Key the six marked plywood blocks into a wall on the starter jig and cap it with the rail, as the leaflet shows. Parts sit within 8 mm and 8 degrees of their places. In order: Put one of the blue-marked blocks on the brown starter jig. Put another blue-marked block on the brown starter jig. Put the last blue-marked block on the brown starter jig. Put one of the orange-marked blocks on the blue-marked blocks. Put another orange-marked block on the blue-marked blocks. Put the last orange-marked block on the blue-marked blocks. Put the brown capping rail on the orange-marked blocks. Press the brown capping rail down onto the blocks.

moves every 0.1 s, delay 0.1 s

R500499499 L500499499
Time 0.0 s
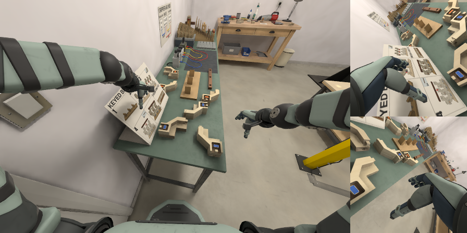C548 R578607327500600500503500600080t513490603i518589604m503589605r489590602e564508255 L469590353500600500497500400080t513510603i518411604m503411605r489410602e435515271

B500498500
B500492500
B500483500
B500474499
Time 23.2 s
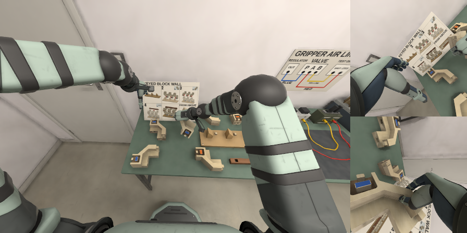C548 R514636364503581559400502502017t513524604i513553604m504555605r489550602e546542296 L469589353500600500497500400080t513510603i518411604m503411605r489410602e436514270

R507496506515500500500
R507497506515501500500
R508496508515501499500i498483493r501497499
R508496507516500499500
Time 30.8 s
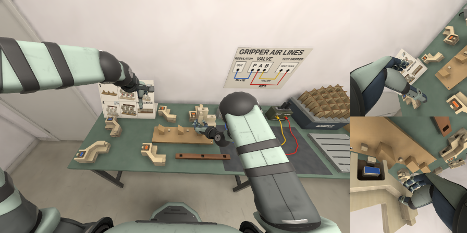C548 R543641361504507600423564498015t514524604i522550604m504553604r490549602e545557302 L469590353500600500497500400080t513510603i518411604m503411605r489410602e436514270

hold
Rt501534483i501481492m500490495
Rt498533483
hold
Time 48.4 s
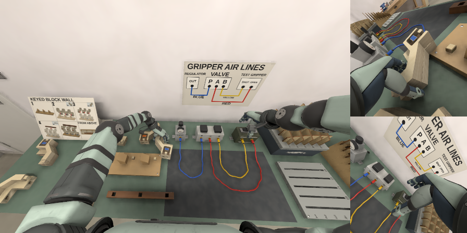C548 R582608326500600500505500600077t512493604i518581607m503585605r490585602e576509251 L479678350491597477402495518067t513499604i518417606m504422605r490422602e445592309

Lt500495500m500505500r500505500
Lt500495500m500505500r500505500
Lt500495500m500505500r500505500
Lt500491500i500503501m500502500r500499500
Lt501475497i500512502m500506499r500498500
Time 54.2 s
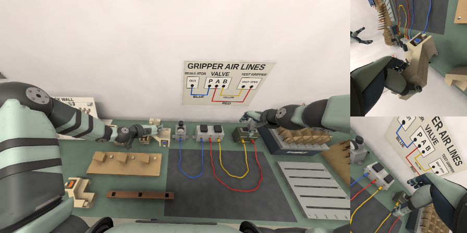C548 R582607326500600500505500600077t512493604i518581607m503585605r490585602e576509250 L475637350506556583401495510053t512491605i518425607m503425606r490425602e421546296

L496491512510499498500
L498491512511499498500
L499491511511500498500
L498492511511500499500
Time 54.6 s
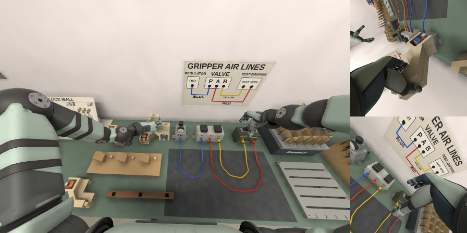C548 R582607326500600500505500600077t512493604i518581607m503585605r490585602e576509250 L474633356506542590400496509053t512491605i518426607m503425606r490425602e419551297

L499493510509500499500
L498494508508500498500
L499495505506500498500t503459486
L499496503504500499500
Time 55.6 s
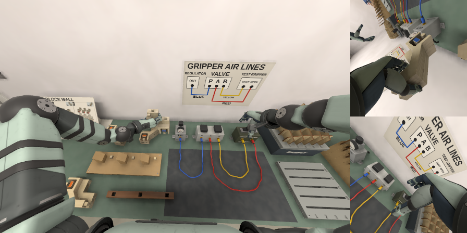C548 R582607326500600500505500600077t512493604i518581607m503585605r490585602e576509250 L473630361507530595400496508053t513491605i518425607m503425606r490426602e417555298

B489505500
B478511500
B467517501
B457522501
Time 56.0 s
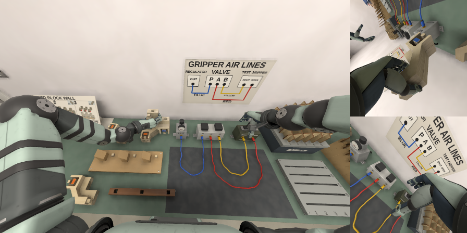C549 R581607324500600500505500600077t512493604i518581607m503585605r490585602e575509247 L472630360507530595400496508053t513491605i518425607m503425606r490426602e416555295

B449526501
B443529501
B442529501
B443528501
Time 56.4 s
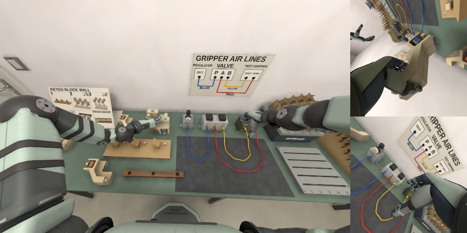C548 R582607326500600501505499600077t512493604i518581607m503585605r490585602e576509250 L473630361507530595400497508053t513491605i518425607m503425606r490426602e418555298

B446527501
B451525501
B459521501
B469516501
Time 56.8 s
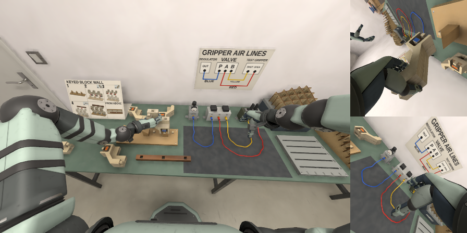C548 R582607326500600501505499600077t512493604i518581607m503585605r490585602e577509252 L473630362507530595400497508053t513491605i518425607m503425606r490426602e418556299

B480510501
hold
hold
hold
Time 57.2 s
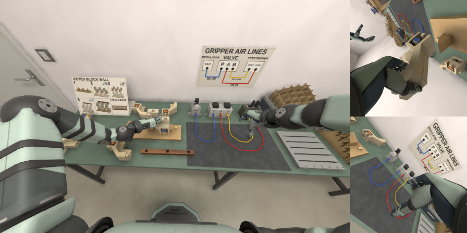C548 R582607327500600500505500600077t512493604i518581607m503585605r490585602e577509252 L473630362507530595400497508053t513491605i518425607m503425606r490426602e418556299

hold
hold
hold
hold
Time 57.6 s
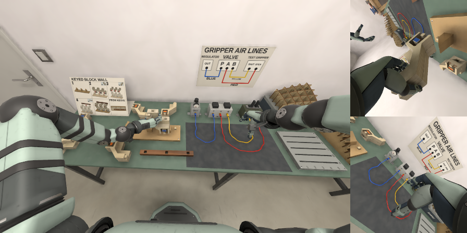C548 R582607326500600500505500600077t512493604i518581607m503585605r490585602e576509250 L473630361507530595400496508053t513491605i518425607m503425606r490426602e417555298

hold
hold
hold
hold
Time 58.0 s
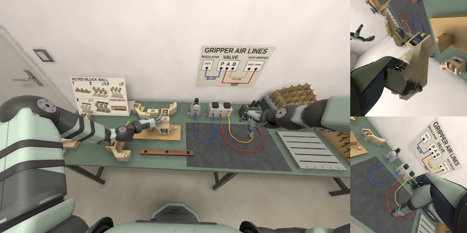C548 R582607326500600500505500600077t512493604i518581607m503585605r490585602e576509250 L473630361507530595400496508053t513491605i518425607m503425606r490426602e417555298

L502498500
L505498503
L510499507501500500500
L514500509
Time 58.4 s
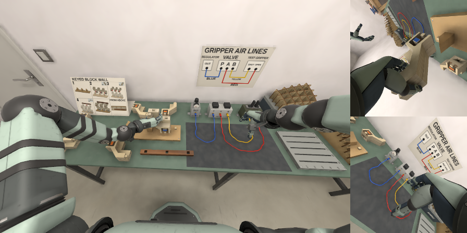C548 R582607326500600500505500600077t512493604i518581607m503585605r490585602e576509250 L475630363507529595400496508053t513491605i518425607m503425606r490426602e420556299

L516501511501500499500
L516501511501501499500
L516501512502501500500
L516502513502500500500
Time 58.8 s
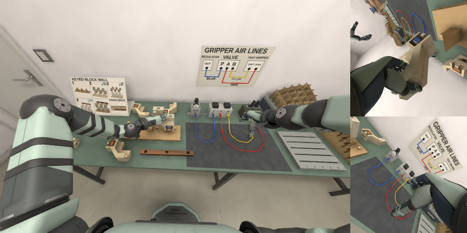C548 R582607326500600500505500600077t512493604i518581607m503585605r490585602e576509250 L482631368508528596400496509053t513491605i518425607m503425606r490426602e425558302

L516503514
L516505513501500499500
L514509510
L512513507501500500500
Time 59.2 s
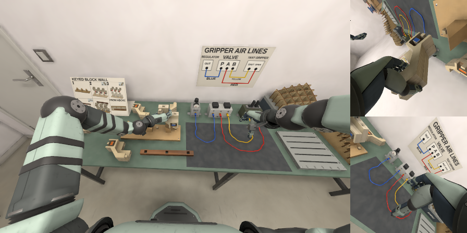C548 R582607326500600500505500600077t512493604i518581607m503585605r490585602e576509250 L489634374508526596400497509053t513491605i518425607m503425606r490426602e431563305

L506516504501500500500
L502519501
L500518498
L500515497
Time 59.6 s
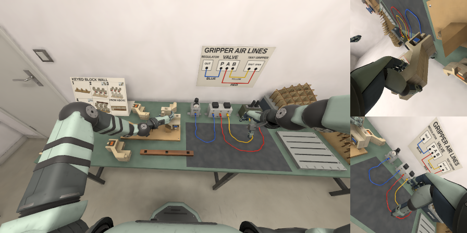C548 R582607326500600500505500600077t512493604i518581607m503585605r490585602e576509250 L490642376508526596400496509053t513491605i518425607m504425606r490426602e434570307

L500510498
L500506499
L500502499
Lt500459486
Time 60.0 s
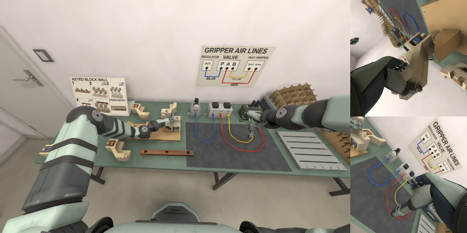C548 R582607326500600500505500600077t512493604i518581607m503585605r490585602e576509250 L491646376508526596400496509053t513491605i518425607m504425606r490426602e435574308

hold
hold
L499499499
L499500499
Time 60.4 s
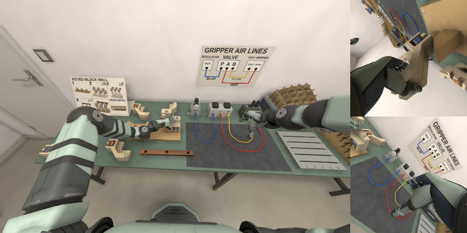C548 R582607326500600500505500600077t512493604i518581607m503585605r490585602e576509250 L491646376508526596400496509053t512491605i518426607m504425606r490425602e435574308

L499502499
L499503498
L499503498
L499503498500500500500
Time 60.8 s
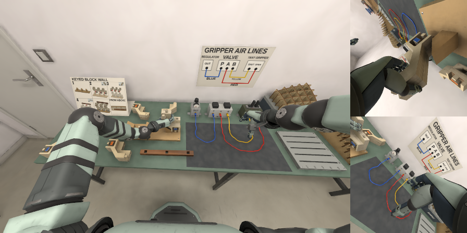C548 R582607326500600500505500600077t512493604i518581607m503585605r490585602e576509250 L490648376508526596400496509053t512491604i518426607m504425606r490425602e435575308

L499503499
L499503499
L499503499
L500503498
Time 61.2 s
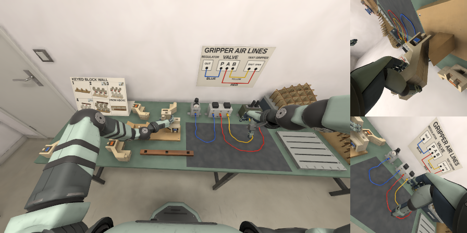C548 R582607326500600500505500600077t512493604i518581607m503585605r490585602e576509250 L490650376508526596400496509053t512491604i518426607m504425606r490425602e435577308

L500501499
L499500499t502458486i499514499
hold
hold
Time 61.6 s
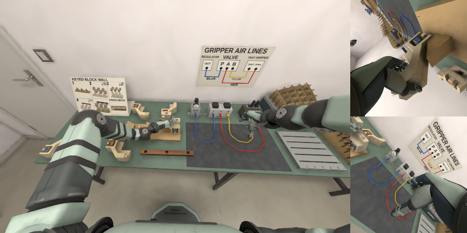C548 R582607326500600500505500600077t512493604i518581607m503585605r490585602e576509250 L490651376508526596400496509053t512491605i517426607m504425606r490425602e435578308

hold
L500499498
L500500498
Re500501503 L500501498500501499500e497505499
L499501498
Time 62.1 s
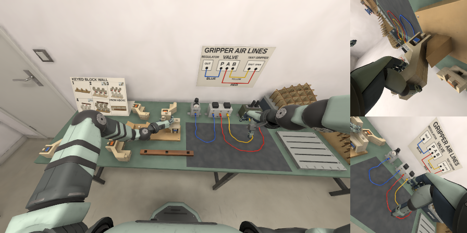C548 R582607326500600500505500600077t512493604i518581607m503585605r490585602e576509250 L490651376508526596400496509053t512491605i517426607m504425606r490425602e435579308

L499501498500500499500
L500500498
hold
L500499498
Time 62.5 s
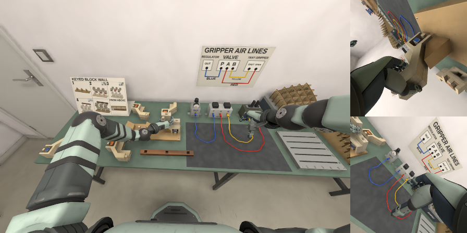C548 R582607326500600500505500600077t512493604i518581607m503585605r490585602e576509250 L490652375508526596401497509053t513491605i517426607m504425606r490425602e434580308

L500500498
hold
L499500499
hold
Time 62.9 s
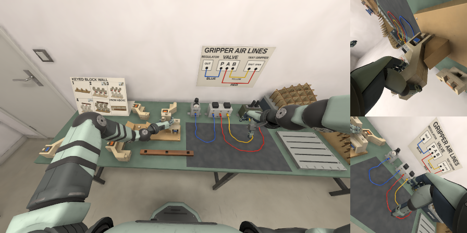C548 R582607326500600500505500600077t512493604i518581607m503585605r490585602e576509250 L490652375508526596401497509053t513491605i517426607m504425606r490425602e434580308

L500500499
L500500498
L500500498
hold
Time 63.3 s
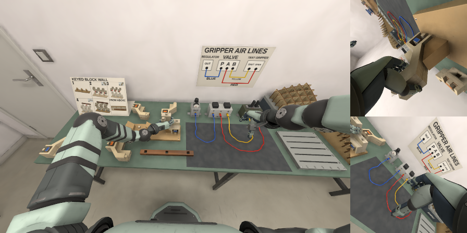C548 R582607326500600500505500600077t512493604i518581607m503585605r490585602e576509250 L490653375508526596401497510053t513491605i517426607m504425606r490425602e435581308

L500500499
hold
L499500498
L499500498
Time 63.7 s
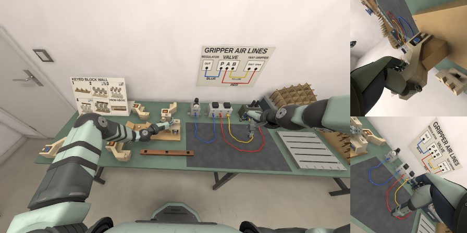C548 R582607326500600500505500600077t512493604i518581607m503585605r490585602e576509250 L490654375508526596401497510053t513491605i517426607m504425606r490425602e435581308

hold
L500500499
L500500499
hold
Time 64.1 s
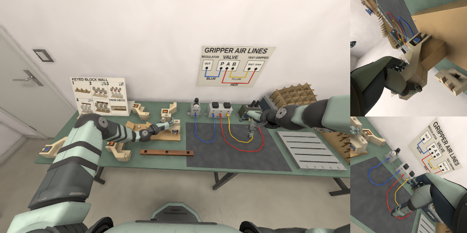C548 R582607326500600500505500600077t512493604i518581607m503585605r490585602e576509250 L490654375508526596401497510053t513491605i517426607m504425606r490425602e435582308

hold
L499499498
L499500498
hold
L500500498
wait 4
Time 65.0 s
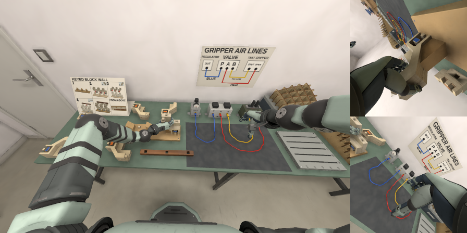C548 R582607326500600500505500600077t512493604i518581607m503585605r490585602e576509250 L490655375508526596400497509053t512491604i517426607m503425606r489425602e435583308

hold
L499500498
hold
L499501499
L499502499
hold
L499502498
hold
L499502499
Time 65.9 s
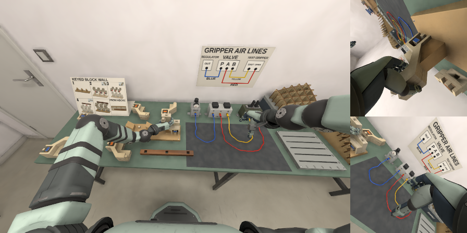C548 R582607326500600500505500600077t512493604i518581607m503585605r490585602e576509251 L490655376508526596400497509053t511491604i517426607m503425606r489425602e435583308

Lt504459487m502519496r500509500
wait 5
Lt501478497i500507501m501510499r500504500
L500501499t500499500i500501500m500501500r500501500
L500500499t500501500i500499500m500499500r500499500
L499498499
Lt501499500i500499500m500499500r500499500
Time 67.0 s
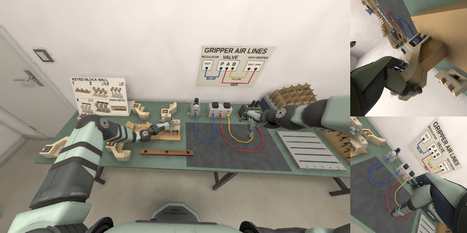C548 R582607326500600500505500600077t512493604i518581607m503585605r490585602e576509250 L490655376508526596400497510057t511494604i517424607m503423606r488424602e435583308

Lt501500500i500499500m500499500r500498500
Lt500504499i500495500m500495500r500495500
Lt501508499i501489498m500491500r501492500
L500499499t501512500m500490500r501492500
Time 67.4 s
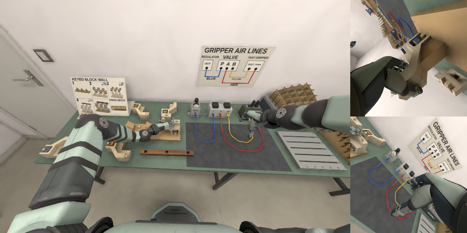C548 R582607326500600500505500600077t512493604i518581607m503585605r490585602e576509250 L490655376508526596401497510066t512497604i517418606m503418606r488419602e435583308

Lt501510500i501494498m500492499r501493500
Lm500496499r500495500
Lt500502500i500496499m500499500r500498500
L500499498m500502500
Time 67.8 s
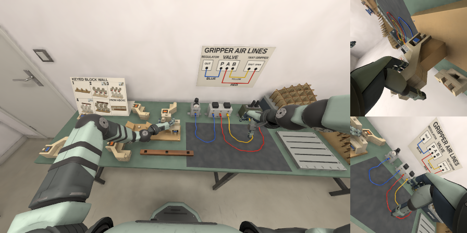C548 R582607326500600500505500600077t512493604i518581607m503585605r490585602e576509250 L490655376508526596400497510080t513507604i518414605m503411605r489411602e435583308

L499498493m500503500r500502500
L498497488m500503500r500503500
L497495482
L497493476
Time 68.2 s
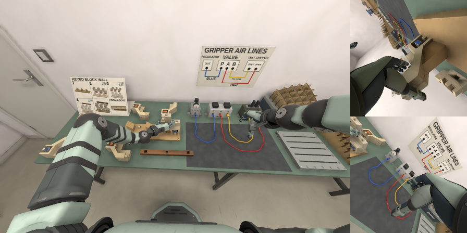C548 R582607326500600500505500600077t512493604i518581607m503585605r490585602e576509250 L489654371508526596400497509080t512507604i517411604m503414605r489414602e434581308

L497491471
L497490468e489491498
L497490467500500501500i500501500
L497490466499501501500
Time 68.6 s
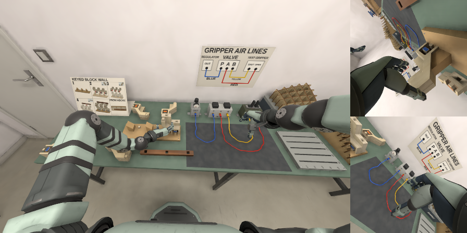C548 R582607326500600500505500600077t512493604i518581607m503585605r490585602e576509250 L488650359508526596401496510080t512507604i517412604m503414605r489415602e430577307

L496489468496505504500i500502501
L495489469493508507500i500502501
L494488475492510508500
L493489480491511509500
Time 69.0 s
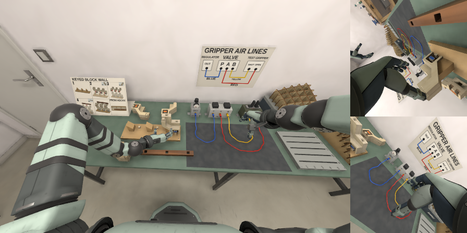C548 R582607326500600500505500600077t512493604i518581607m503585605r490585602e576509251 L486646346515535592403489520080t512507604i517414605m503414605r489415602e428565305

L493491485490511510500
L493492487490510510500
L493491489491510510500
L493491490491511510500
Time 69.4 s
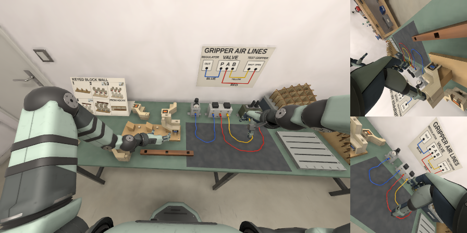C548 R582607326500600500505500600077t512493604i518581607m503585605r490585602e576509251 L483643340523550584409479537080t512507604i517414605m503414605r489415602e432549301

L493492491490511509500
L493493492490510509500
L493493492490511510500
L494493492491511510500
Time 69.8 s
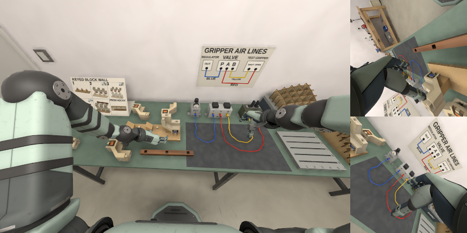C548 R582607326500600500505500600077t512493604i518581607m503585605r490585602e576509251 L481640337527565571420474554080t512507604i517415605m503414605r489415602e438538297

L494493493491510510500
L495493493490511510500
L495493493490511509500
L494493493491510509500
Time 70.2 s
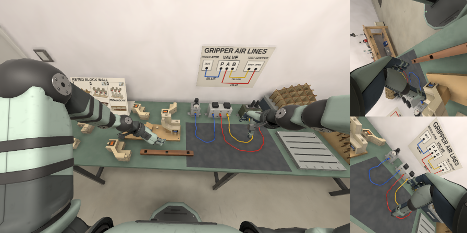C548 R582607326500600500505500600077t512493604i518581607m503585605r490585602e576509251 L478638334527577557434472570080t512507604i517415605m503414605r489415602e444533294

L494494494491510510500
L494494494491511510500
L494493494490511510500
L494493494490511510500
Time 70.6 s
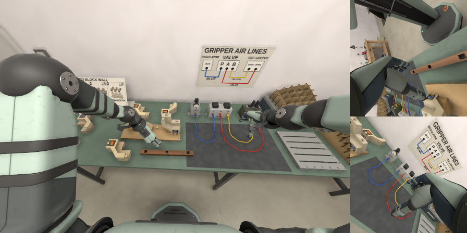C548 R582607326500600500505500600077t512493604i518581607m503585605r490585602e576509251 L475636331523588542450474582080t512507604i517415605m503414605r489415602e449531293

L494494494491511509500
L495494493491510509500
L495494493491510509500
L496494494490511510500
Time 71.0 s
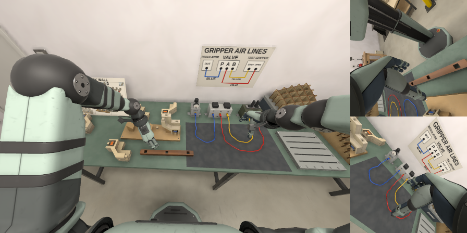C548 R582607326500600500505500600077t512493604i518581607m503585605r490585602e576509251 L473634328515595527467480592080t512507604i517415605m503414605r489415602e455532293

L496494494490511510500
L496494494491511509500
L495495494491511509500
L495495493491510510500
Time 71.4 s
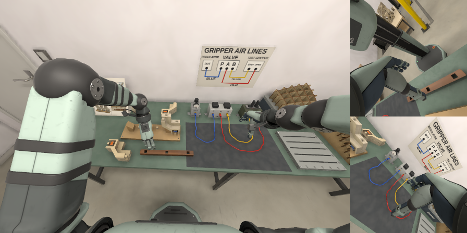C548 R582607326500600500505500600077t512493604i518581607m503585605r490585602e576509251 L471631325505599511485490598080t512507604i517415605m503414605r489415602e460534295

L495495493492509509500
L496496494493508507500
L497498496495506505500
L498499497497503503500
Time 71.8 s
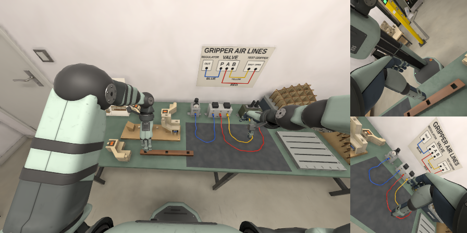C548 R582607326500600500505500600077t512493604i518581607m503585605r490585602e576509251 L469630323494600501497499600080t512507604i517415605m503414605r489415602e464537296

hold
hold
L499500498500500500500
hold
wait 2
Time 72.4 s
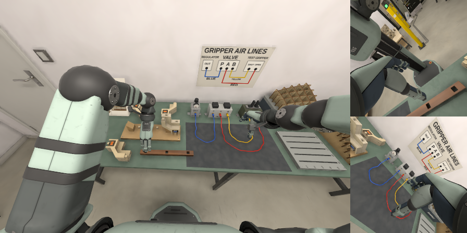C548 R582607326500600500505500600077t512493604i518581607m503585605r490585602e576509251 L469630323493600500498500600080t512507604i517415605m503414605r489415602e464537296

L499500499
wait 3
B500504500
B501511500
B503519500
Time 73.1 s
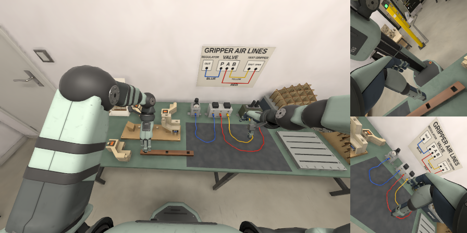C548 R581608326500600500505500600077t512493604i518581607m503585605r490585602e574509251 L468630323493600500498500600080t512507604i517415605m503414605r489415602e463537296

B504526500
B505533501
B506540501
B507546500
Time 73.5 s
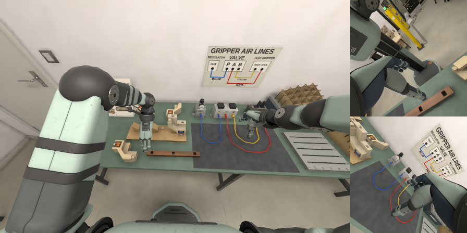C548 R581607326500600500505500600077t512493604i518581607m503585605r490585602e575509251 L468630323493600500498500600080t512507604i517415605m503414605r489415602e463537296

B508552500
B509557500
B509562501
B510566501
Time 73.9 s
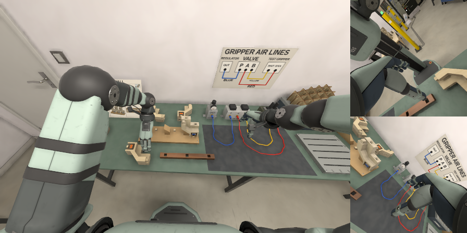C548 R581607326500600500505500600077t512493604i518581607m503585605r490585602e575509251 L468630323493600500498500600080t512507604i517415605m503414605r489415602e463537296

B510569500
B511570500
B511571501
B511572501
